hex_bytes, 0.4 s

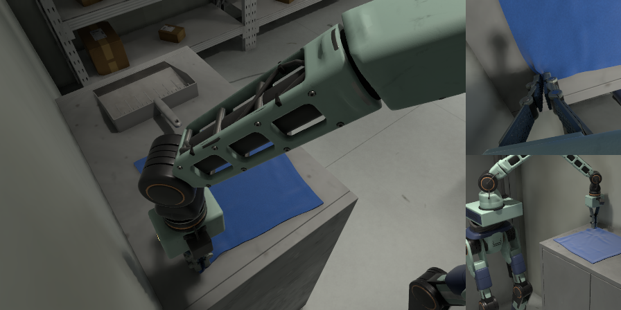R -86 585 227, -1 100 0, 87 0 49, 4. Camera 1508, -3 78 63, 100 4 0

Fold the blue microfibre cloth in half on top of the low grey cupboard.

80183170B800800800FFF
